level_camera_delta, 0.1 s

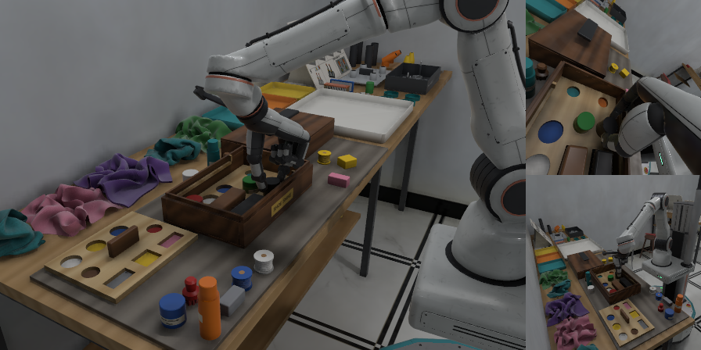R 24 470 933, 0 100 0, 72 0 69, 20, tips 21 38 176, 22 94 178, 9 64 89, -14 61 80, -32 59 73. Camera 536, 0 44 90, 100 -1 0

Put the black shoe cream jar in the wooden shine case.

R501502501500500500485t501510498i501491498m500500500r500500500l500500500
